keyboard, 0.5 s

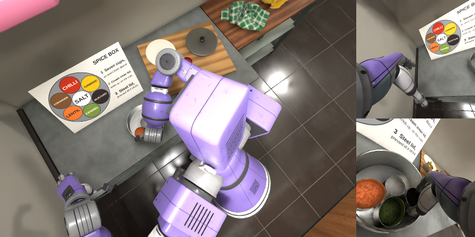R -48 1006 253, 21 98 4, -16 -1 99, 34, tips 16 12 124, 15 78 125, 6 46 63, -10 43 56. L -278 735 -42, 0 100 0, 84 0 -54, 96, tips 15 12 123, 21 -106 124, 4 -106 125, -13 -107 122. Base. Camera 1060, 5 97 25, 100 -5 0

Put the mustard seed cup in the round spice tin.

R> f6 x15 thumb -1 0 0
